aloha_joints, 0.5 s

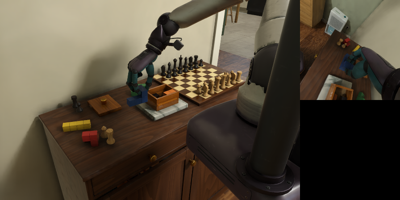R joints 46 59 67 107 -24 40 -69, 474 128 136, 0 0 -100, -3 100 0, 19, tips 15 29 124, 24 62 125, 6 63 125, -10 43 56, -22 42 51. Torso joints 677. Base. Camera -211 449 537, 77 -39 -51, -46 -89 -1
[0.800, 1.028, 1.177, 1.868, -0.424, 0.703, -1.210, 0.20, 0.015, 0.029, 0.124, 0.024, 0.062, 0.125, 0.006, 0.063, 0.125, -0.010, 0.043, 0.056, -0.022, 0.042, 0.051, 0.677, 0.000, 0.000, 0.000]

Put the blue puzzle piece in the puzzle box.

[0.857, 0.871, 1.087, 2.004, -0.360, 0.401, -0.953, 0.04, 0.016, 0.042, 0.120, 0.022, 0.055, 0.123, 0.006, 0.057, 0.122, -0.011, 0.043, 0.055, -0.021, 0.042, 0.051, 0.678, 0.000, 0.000, 0.000]
